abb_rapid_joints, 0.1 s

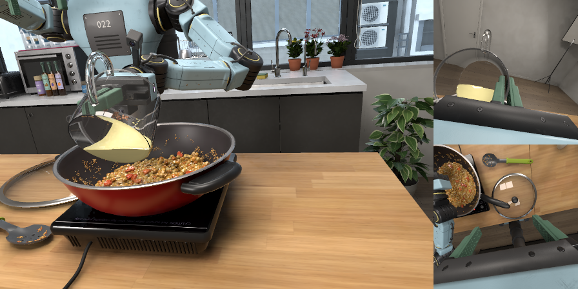R joints 106 3 -71 74 -78 113 -104, 421 27 433, 0 0 -100, 0 -100 0, 110. L joints 43 43 -48 96 -13 -36 73, 660 263 259, 99 -7 -8, -7 -100 5, 7. Torso joints 420. Camera 1081 549 349, -92 -20 -34, -19 98 -8
T_ROB_R: MoveAbsJ [106.5,3.4,-71.1,74.4,-78.5,113.0,-103.9], vmax, fine, tool0;
T_ROB_R: g_MoveTo 110.0;
T_ROB_L: MoveAbsJ [42.8,43.1,-47.9,96.5,-12.6,-36.4,72.6], vmax, fine, tool0;
T_ROB_L: g_MoveTo 6.9;
Set_torso [420.1];

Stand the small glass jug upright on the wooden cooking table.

T_ROB_R: MoveAbsJ [106.5,3.5,-71.0,74.5,-78.4,113.0,-103.9], vmax, fine, tool0;
T_ROB_L: MoveAbsJ [46.5,44.3,-50.9,96.8,-4.9,-39.0,68.9], vmax, fine, tool0;
T_ROB_L: g_MoveTo 0.0;
